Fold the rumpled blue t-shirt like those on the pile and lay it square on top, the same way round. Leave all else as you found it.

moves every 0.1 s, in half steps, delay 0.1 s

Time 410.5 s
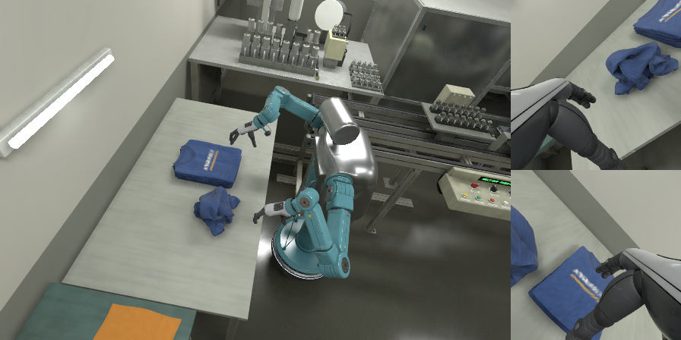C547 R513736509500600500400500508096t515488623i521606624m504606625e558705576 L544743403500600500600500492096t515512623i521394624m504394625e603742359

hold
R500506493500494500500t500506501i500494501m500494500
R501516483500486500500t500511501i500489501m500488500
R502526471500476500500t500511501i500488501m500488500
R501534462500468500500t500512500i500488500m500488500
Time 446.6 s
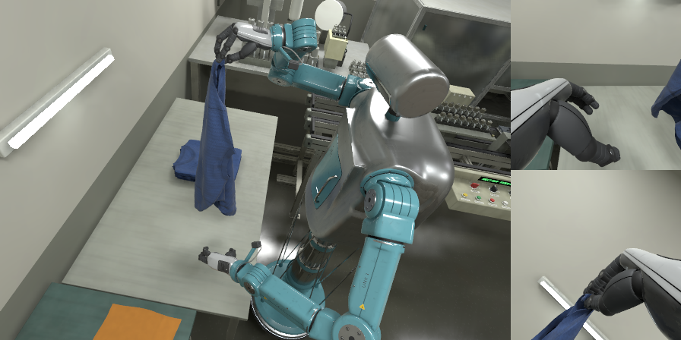C547 R486585422430571496429430495000t512537625i522548625m505551624e539616481 L495729360494567574600501506070t515496624i521411625m504411625e575671286

R496488477501518502500e500452477 L495562524516494500500
R497490479501516502500e500462477 L497558523514494501500
R499492487498512501500e501470483 L499546517512496500500
R501494490498508501500e503476489 L497532511509498499500
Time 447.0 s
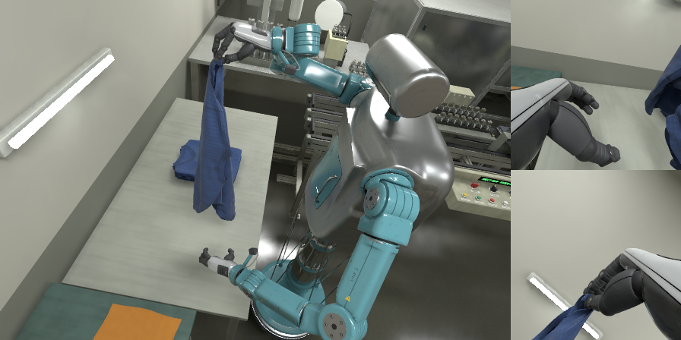C547 R485583418429571504429429504000t512537625i522548625m505551624e539607476 L494741366492559580600501510070t515496624i521411625m504411625e570675292

L499516505
hold
L500500500
hold
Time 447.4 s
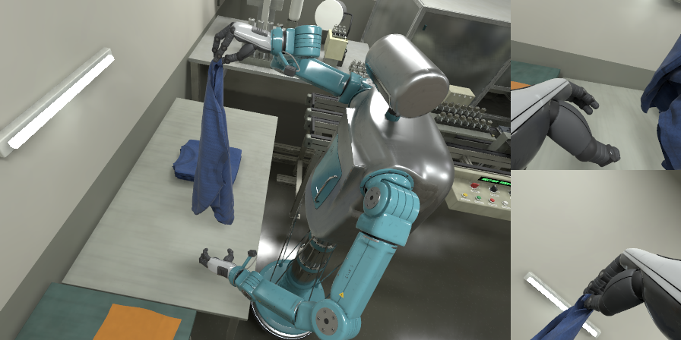C547 R485583418429571505430429505000t512537625i522548625m505551624e539606476 L494743366492557581600500510070t515496624i521411625m504411625e568676293

hold
hold
hold
hold
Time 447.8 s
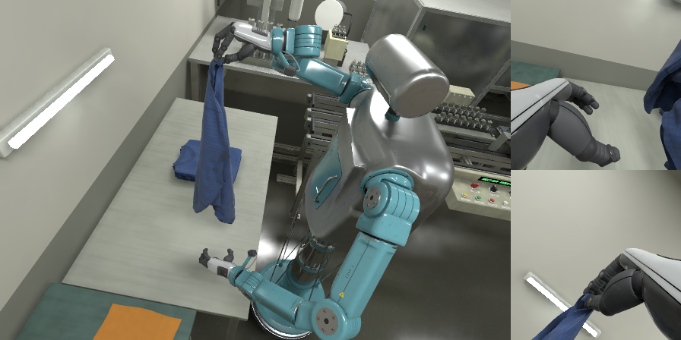C547 R485583418429571505430429505000t512537625i522548625m505551624e539606476 L493743366492558581600500510070t515496624i521411625m504411625e568676293

hold
hold
hold
hold
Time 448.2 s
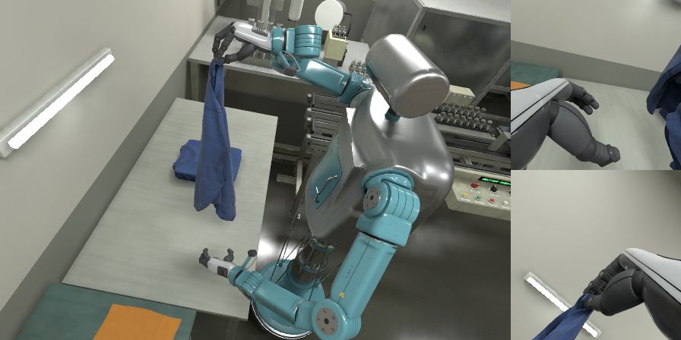C547 R485583418429571505430429505000t512537625i522548625m505551624e539606476 L494743366492558581600500510070t515496624i521411625m504411625e568676293

hold
hold
hold
hold
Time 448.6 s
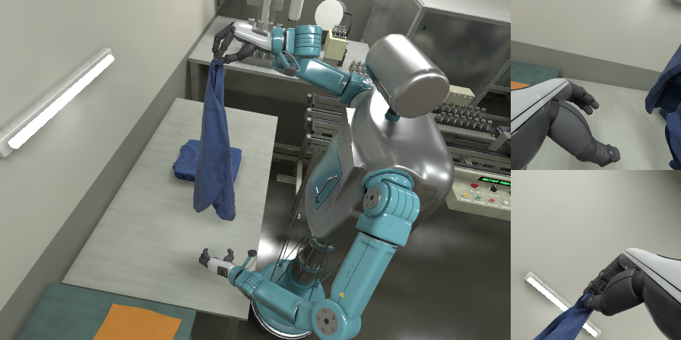C547 R485583418429571505430429505000t512537625i522548625m505551624e539606476 L494743366492558581600500510070t515496624i521411625m504411625e568676293

hold
hold
hold
hold
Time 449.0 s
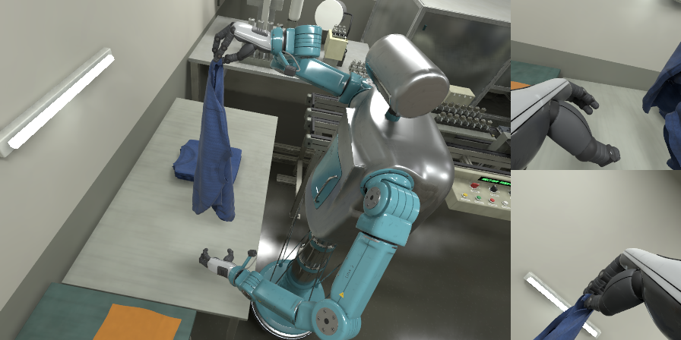C547 R485583418429571505430429505000t512537625i522548625m505551624e539606476 L494743366492558581600500510070t515496624i521411625m504411625e568676293

hold
hold
hold
L484504521503504501500
L467510543504508500500
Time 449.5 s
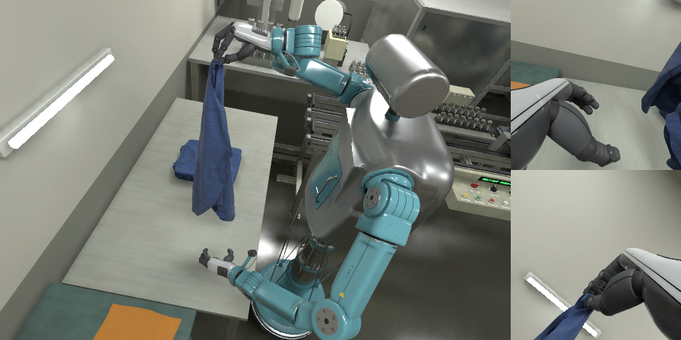C547 R485583418429571505430429505000t512537625i522548625m505551624e539606476 L493743367492557581600500510070t515496624i521411625m504411625e566675294

L449512563506512499500
L439514573509514499500
L433514579509516499500
L438514576507516500500
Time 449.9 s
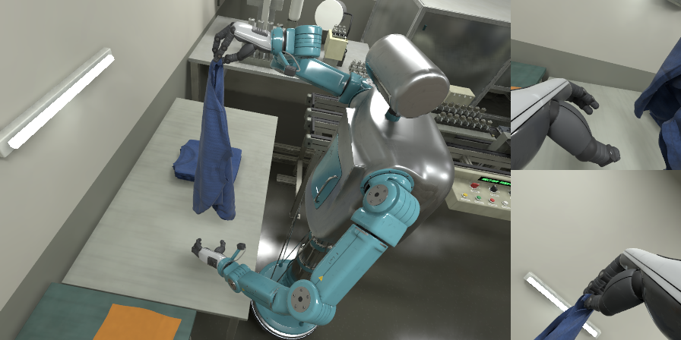C547 R485583418429571505430429505000t512537625i522548625m505551624e539606476 L483745381500552585600500500070t515496624i521411625m504411625e546673311

L451510559504512500500
L468508540502506499500
L475508529502504499500
R501500497 L478510525502504499500
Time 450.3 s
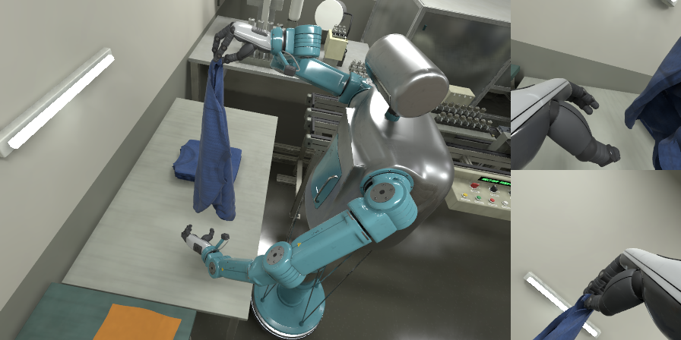C547 R485583418429571505430429505000t512537625i522548625m505551624e539606476 L474747393507549587600500492070t515496624i521411625m504411625e539674331

L483502522503504501500
L491498512
hold
hold
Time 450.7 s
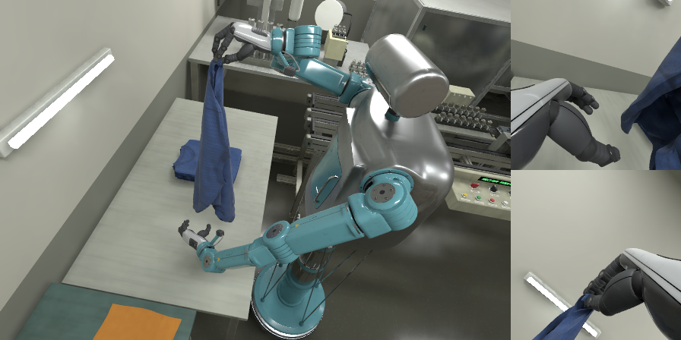C547 R485583418429571505430429505000t512537625i522548625m505551624e539606476 L471747397510548587599500489070t515496624i521411625m504411625e540677344

hold
hold
hold
hold
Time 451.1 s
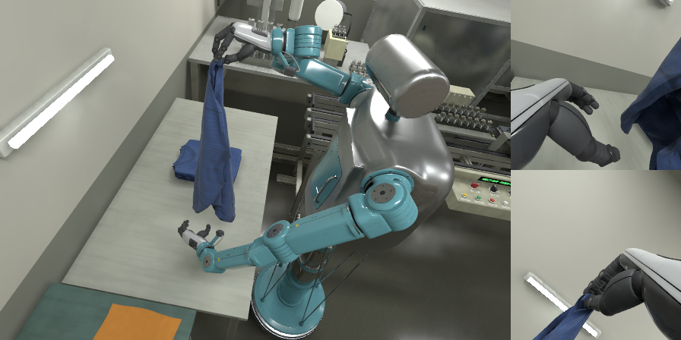C547 R485583418429571505430429505000t512537625i522548625m505551624e539606476 L471747396509548587599500490070t515496624i521411625m504411625e540677344

L500500500
hold
hold
hold
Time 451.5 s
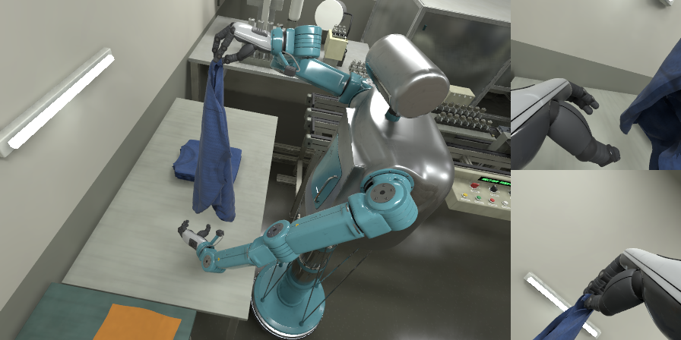C547 R485583418429571505430429505000t512537625i522548625m505551624e539606476 L471747396509548587599500490070t515496624i521411625m504411625e540677344

hold
R508492493 L505500509
R513486487501498502500e504482500 L512496516
R517484485500498504500e506476503 L513494518
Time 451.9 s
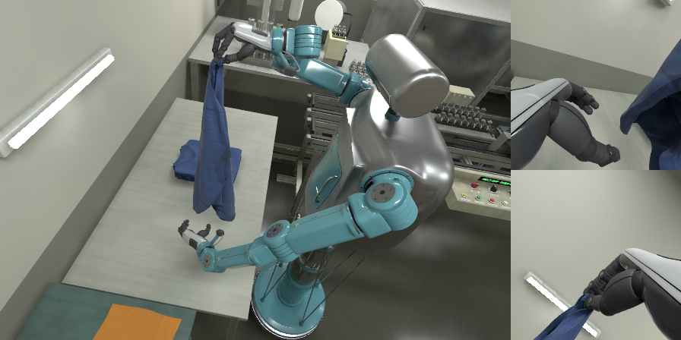C547 R486582417429571505430429505000t512537625i522548625m505551624e539604475 L472748398509547588599500489070t515496624i521411625m504411625e539676340

R517484485500498504500e507474500 L513492518500502500500
R517484485499496503500e507476500 L515494521
R516484488501496502500e507476500 L514494520
R517486485502496503500e507478500 L514496520
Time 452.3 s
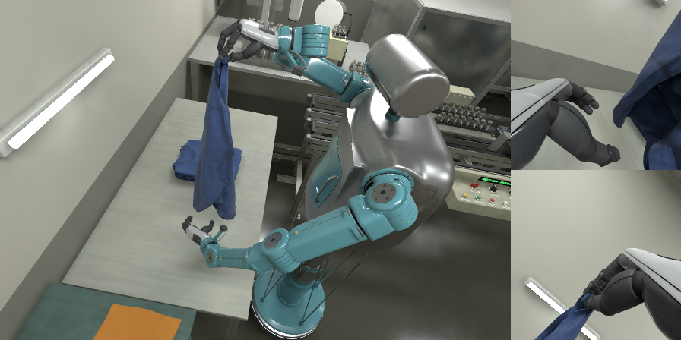C547 R490579414427569503432427503000t512537625i522548625m505551624e541599475 L475746402510548587599500489070t515496624i521411625m504411625e538674334

R517486485500496504500e509476499 L514496520500502500500
R517484485e509476499 L516496519
R517484485499498503500e509476499 L514494520
R517486485499496503500e508478498 L514494520
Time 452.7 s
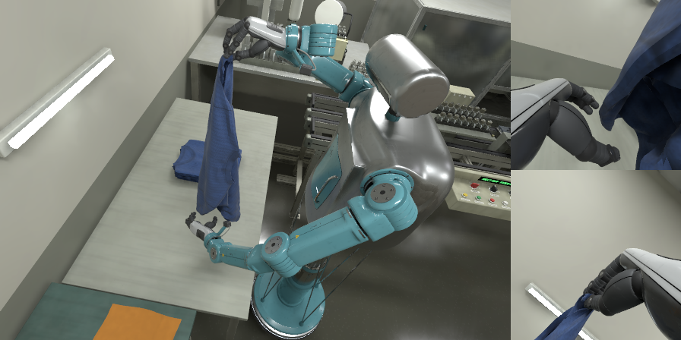C547 R493575411426567502433426502000t512537625i522548625m505551624e542594475 L478745406511548587599500488070t515496624i521411625m504411625e539675332

R517484485500496504500e509478499 L514494520
R516484488e511476498 L514496520500502500500
R515486486501498502500e511478498 L513496518
R509492492501498502500 L510496513
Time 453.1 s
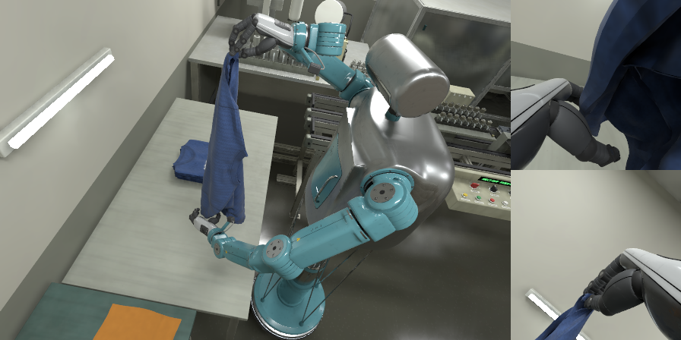C547 R496573408424565500435424500000t512537625i522548625m505551624e545589474 L480744410511548587599500487070t515496624i521411625m504411625e540675331

hold
R500498500
hold
hold
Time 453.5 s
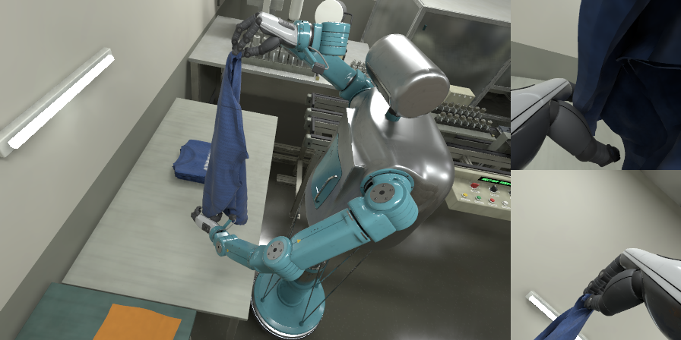C547 R497572407423564500436423499000t512537625i522548625m505551624e545589474 L481744411511548587599500487070t515496624i521411625m504411625e540675330

hold
hold
hold
hold
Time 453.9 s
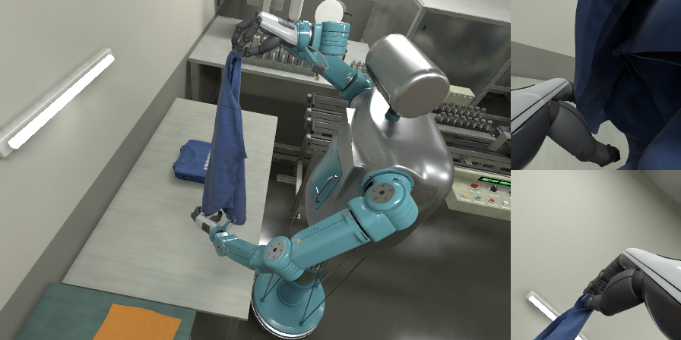C547 R497572407423564500436423499000t512537625i522548625m505551624e545589474 L481744411511548587599500487070t515496624i521411625m504411625e540675330

hold
hold
hold
hold
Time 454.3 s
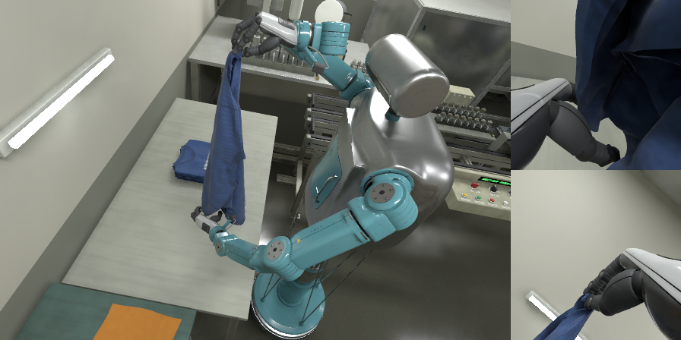C547 R497572407423564500436423499000t512537625i522548625m505551624e545589474 L481744411511548587599500487070t515496624i521411625m504411625e540675330

hold
hold
hold
hold
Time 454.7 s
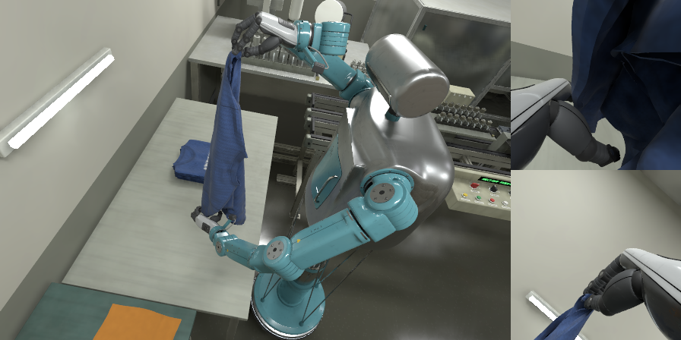C547 R497572407423564500436423499000t512537625i522548625m505551624e545589474 L481744411511548587599500487070t515496624i521411625m504411625e540675330

hold
hold
hold
hold
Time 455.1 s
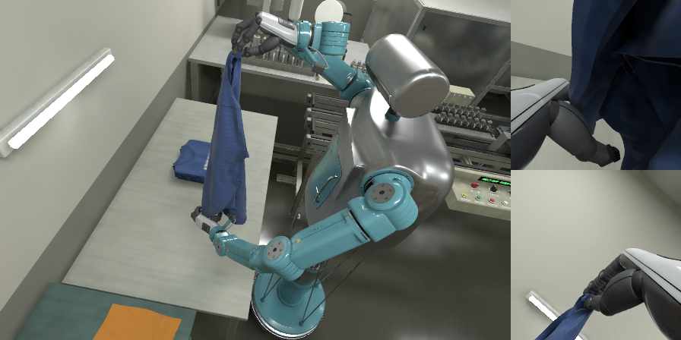C547 R497572407423564500436423499000t512537625i522548625m505551624e545589474 L481744411511548587599500487070t515496624i521411625m504411625e540675330

hold
hold
hold
hold
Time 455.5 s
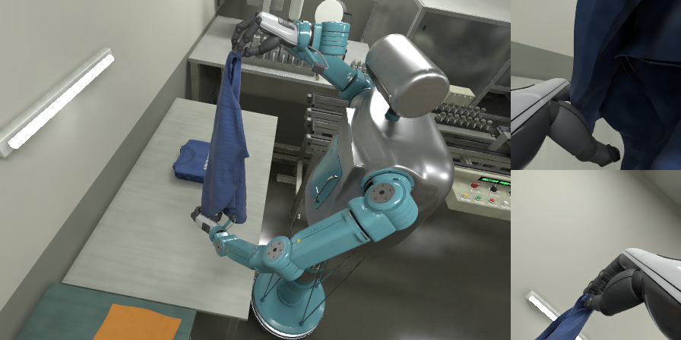C547 R497572407423564500436423499000t512537625i522548625m505551624e545589474 L481744411511548587599500487070t515496624i521411625m504411625e540675330

hold
hold
hold
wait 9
L501492502t500495500i500505500m500504500
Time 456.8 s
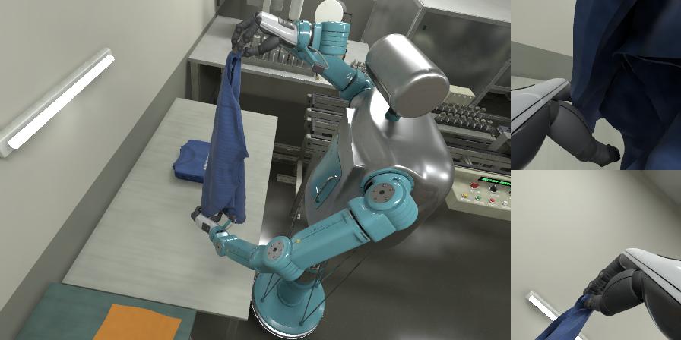C547 R497572407423564500436423499000t512537625i522548625m505551624e545589474 L481744411511548587599500487070t515496624i521411625m504411625e540675330

L502484503i500506500m500505500
L502480503t500495500i500506500m500505500
L501480502t500495500i500506500m500505500
L501486502t500495500i500505500m500505500
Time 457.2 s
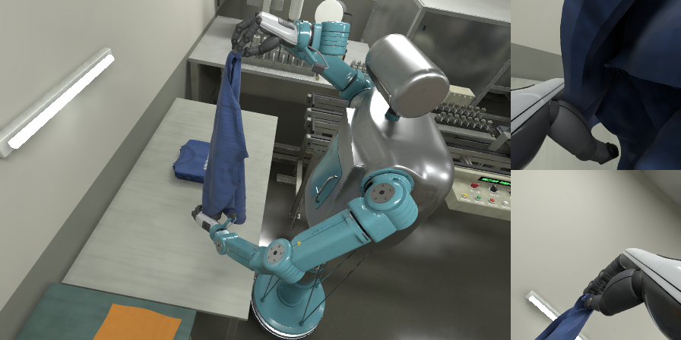C547 R497572407423564500436423499000t512537625i522548625m505551624e545589474 L482741412511548587599500487059t515491624i521417625m504416625e540675327

Li500505500m500505500
Lt500496500i500505500m500505500
Lt500496500i500505500m500505500
Lt500496500i500505500m500505500
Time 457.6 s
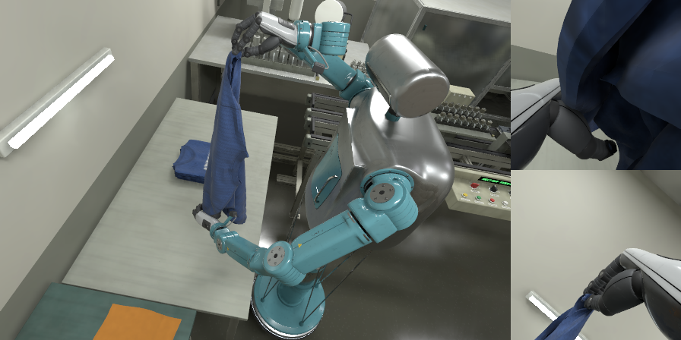C547 R497572407423564500436423499000t512537625i522548625m505551624e545589474 L482739412511548587599500487048t515486624i521423625m504422625e540674326

Lt500496500i500504500m500505500
Lt500496500i500504500m500505500
Lt500496500i500504500m500505500
Lt500496500i500504500m500505500
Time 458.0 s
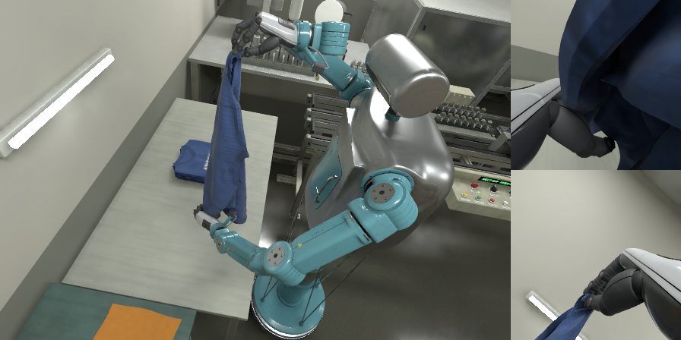C547 R497572407423564500436423499000t512537625i522548625m505551624e545589474 L482739412511548587599500487037t516481624i521429625m504428625e540674326

Lt500496500i500504500m500505500
Lt500496500i500504500m500505500
Lt499496500i500504500m500505500
Lt499495500i500504500m500505500
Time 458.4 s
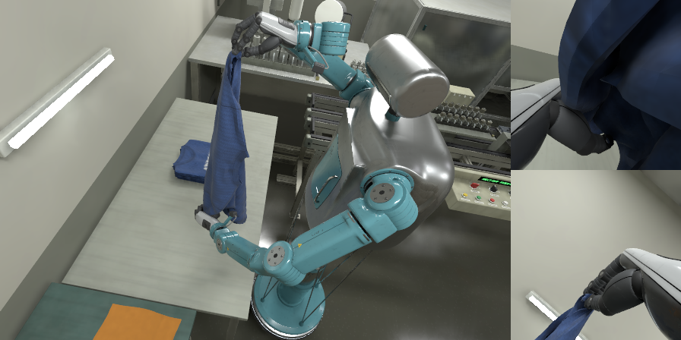C547 R497572407423564500436423499000t512537625i522548625m505551624e545589474 L482739412511548587599500487027t516476624i521434625m504434625e540674326

Lt500495500i500504500m500505500
Lt500495500i500504500m500505500
Lt500495500i500505500m500505500
Lt500495500i500505500m500505500
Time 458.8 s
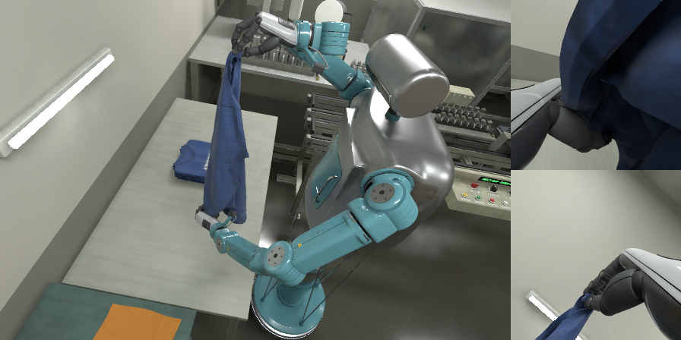C547 R497572407423564500436423499000t512537625i522548625m505551624e545589474 L482739412511548587599500487016t515471624i521439625m504441625e540674326

Lt500495500i500505500m500505500
Lt500495500i500505500m500505500
Lt500495500i500505500m500506500
Lt500495500i500505500m500506500
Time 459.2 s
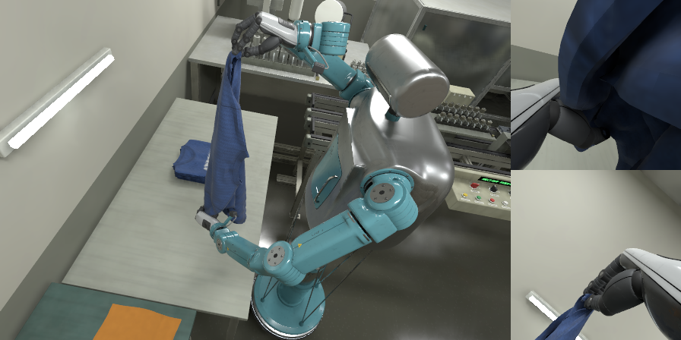C547 R497572407423564500436423499000t512537625i522548625m505551624e545589474 L482739412511548587599500487005t515465625i521444626m504447626e540674326

Lt500494499i500506499m500506499
Lt500493500i500507499
Lt500495499i500504499m500503499
Lt501483494i499510496m500507496
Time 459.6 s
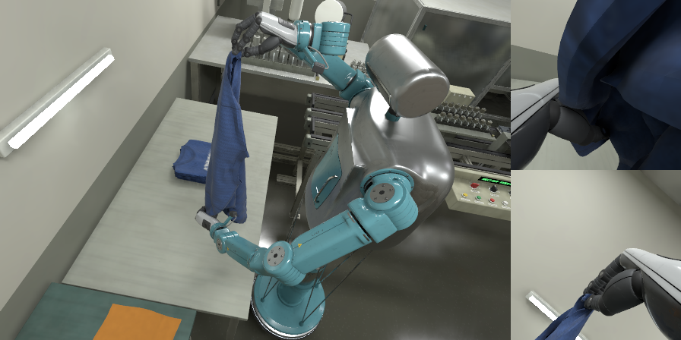C547 R497572407423564500436423499000t512537625i522548625m505551624e545589474 L482739412511548587599500487002t515465626i521447626m504449627e540674326

Lt502472489i498518492m501512494
Lt503466485i497522490m501514493
Lm501514493
Lt503466485
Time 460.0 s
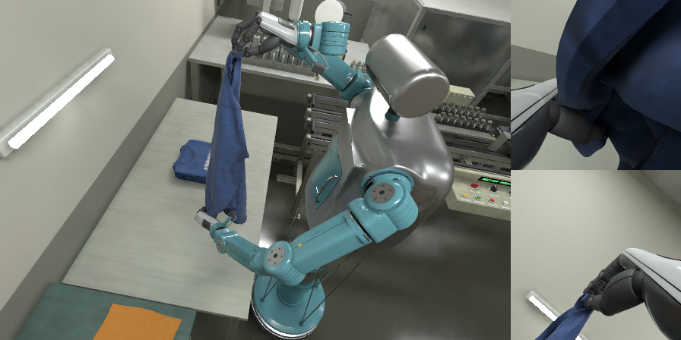C547 R497572407423564500436423499000t512537625i522548625m505551624e545589474 L482739412511548587599500487000t516465626i522449626m505450627e540674326

hold
hold
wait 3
R498498520500498500500e508496525 L494488482498500504500t503467485
R498496543e519490552 L488476463495498508500
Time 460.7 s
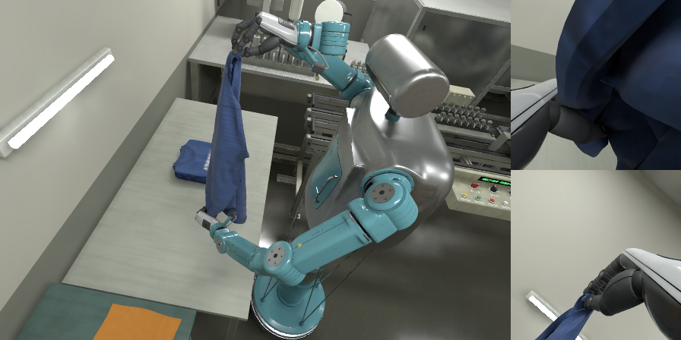C547 R497572407424564500436424499000t512537625i522548625m505551624e545589476 L482739412511548587599500487000t516463625i522449626m503456624e540674325

R497494565497498499500e521500567 L482464446492498510500
R494494576e518514570 L479456438488498512500
R491496580499496498500e518524570 L475452434488498512500i496522490
R491496580501496497500e522524568 L476450435488498512500
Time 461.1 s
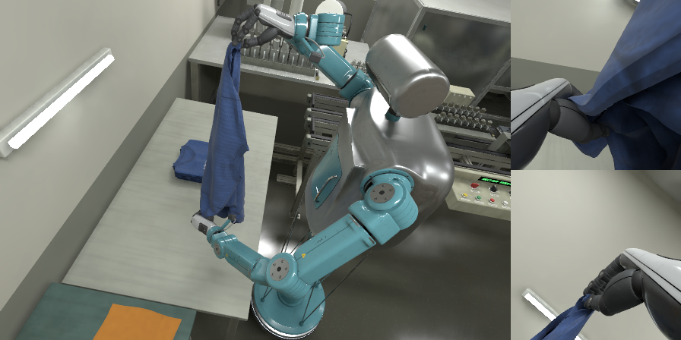C547 R496571421424565498435424499000t512537625i522548625m505551624e550591491 L477731400506555584599507489000t516463625i522448626m503456624e541669312

R490498578500496496500 L477448437488500512500
R491498575 L479446438488500512500t503466485
R492500572499498498500e519536552 L479444438488498512500
R492500572499498498500 L479442441489498513500
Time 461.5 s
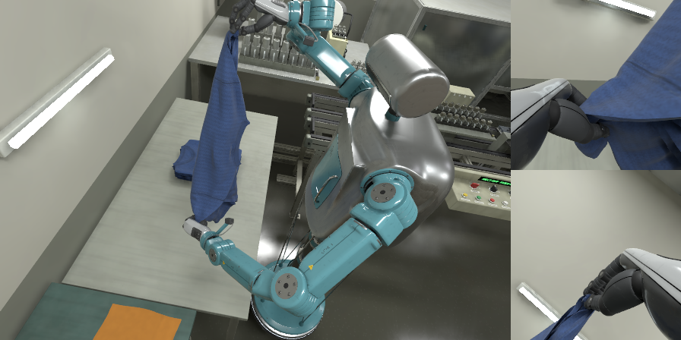C547 R494570437425566496434425497000t512537625i522548625m505551624e554597503 L472721386500562578598514489000t516463626i522449626m503456624e543661300

R489504572499496498500 L479442441489498513500
R489508572 L480440442488498512500
R490512569499498498500 L481438444488498512500
R490514566499498498500 L480434447488498512500
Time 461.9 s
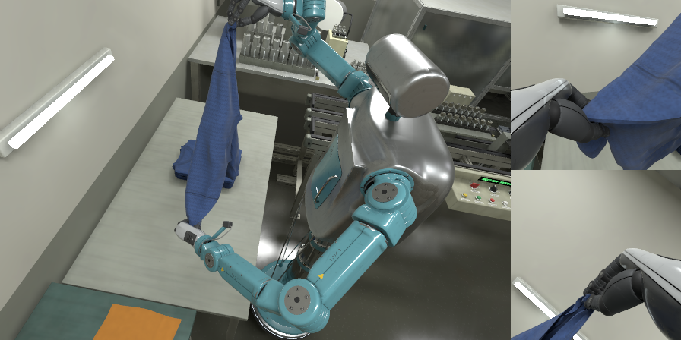C547 R492572452426567493433426496000t512537625i522548625m505551624e560604513 L467708373492568573597522489000t516463626i522449626m503456624e545652291

R489516564499496498500 L480434447488498512500
R488518563 L482432450488498512500
R486520559500498500500 L482432455488500512500
R489520556499498498500e537520531 L483430459488500512500
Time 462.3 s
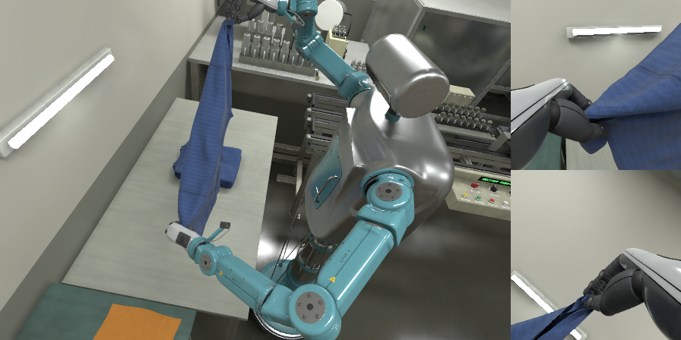C547 R489575466427568491433426495000t512537625i522548625m505551624e567611521 L463694362485573566595530488000t516463626i522449626m503456624e546639285

R488522554499498498500e534518526 L484426461490498511500
R486524550499496498500 L485426463490498511500
R486526548 L485424463488498512500
R485530546499498498500 L484422465488498512500
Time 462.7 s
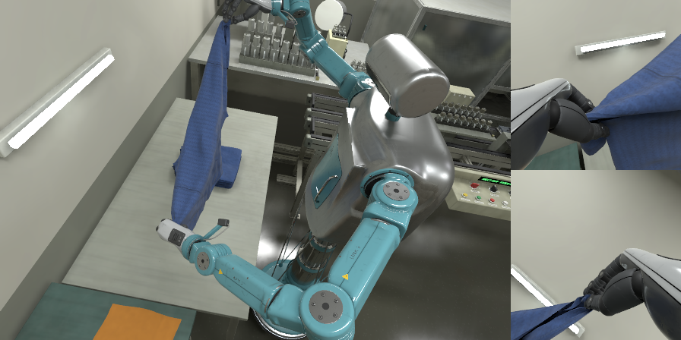C547 R487580477428568489432427494000t512537625i522548625m505551624e573615526 L459679353478577560592537487000t516463626i522449626m503456624e548626281

R484534544499498498500 L484420470490498511500
R485534541 L486418473490498511500
R486536539500498500500 L488418477488498512500
R486538536499496498500 L489418478488498512500
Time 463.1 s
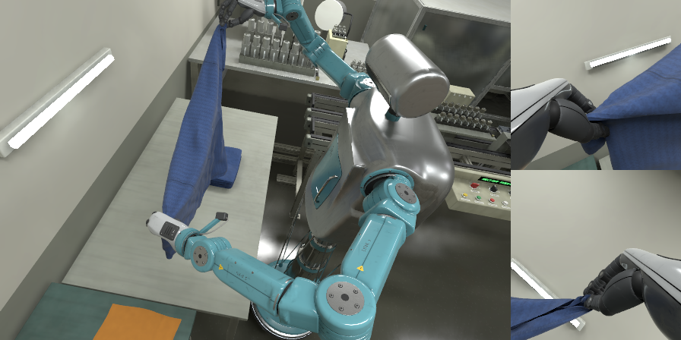C547 R483588486428569488431427494000t512537625i522548625m505551624e579620529 L456662346470579553589543485000t516463626i522448626m503456624e550613280

R486540531499496498500 L491416480488498512500
R485542530499496498500 L492416482488498512500e515432510
R486546527 L493416483488498512500e517448506
R486550524499498498500 L494414485488498512500e520472498
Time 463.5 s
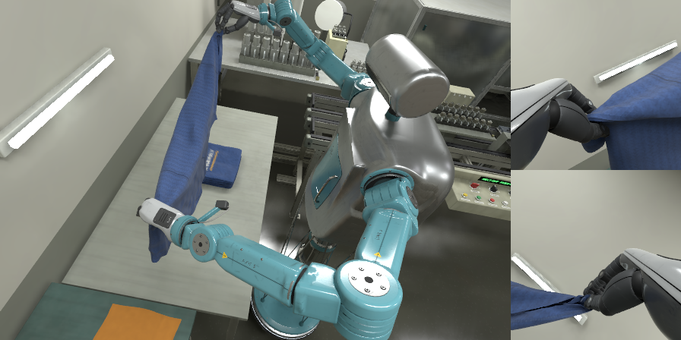C547 R480597492430570485431428492000t512537625i522548625m505551624e583624530 L453644342463581546585549483000t516463626i522448626m503456624e553600281

R487552522499498498500 L495414487487498510500e517492493
R486554520499496498500 L497414488488498512500e513504490
R487552517 L497420490488500512500e509506492
R488548514499498498500 L498430492490500511500e502506496
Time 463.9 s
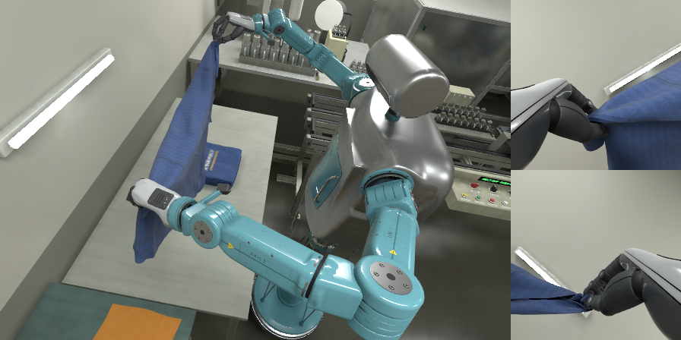C547 R477608496431570483430429491000t512537625i522548625m505551624e586627532 L452626339455581538581555480000t516463626i522448626m503456624e556599279

R490540511 L499446494492498507500e501506497
R494528506 L498460497494498506500e499506498
R498514504 L499476498
hold
